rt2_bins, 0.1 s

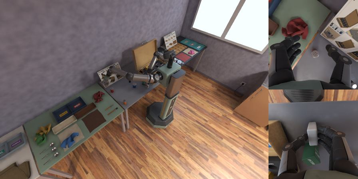R 300 137 61, 0 0 -100, -13 99 0, 23, tips 0 -22 145, 23 19 146, 0 19 147, -23 19 147. L 630 719 263, 38 27 -88, 57 -82 0, 74, tips 0 47 145, 23 -45 146, 0 -45 146, -23 -45 146. Base. Camera -698 1185 1618, 52 -40 -76, -62 -79 -1

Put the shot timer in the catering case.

0 128 128 128 128 128 128 242 128 129 127 128 127 127 128 127 127 128 127 127 128 128 128 128 128 128 104 128 128 128 128 128 128 128 128 128 128 128 128 128 128 128
